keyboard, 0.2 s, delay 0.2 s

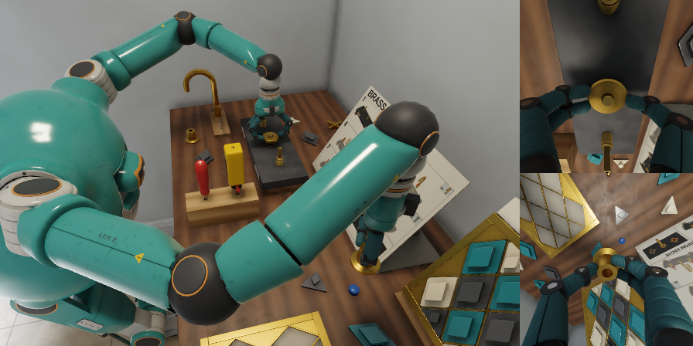R 170 460 336, -1 100 0, 31 0 95, 20, tips 0 -20 145, 12 14 146, -12 20 146. L 20 606 881, 1 100 0, 98 -1 18, 44, tips 0 33 131, 12 -28 131, -12 -28 131. Base. Camera 692, -1 65 76, 100 2 0

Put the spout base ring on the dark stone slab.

R> x15 L> f6 x15
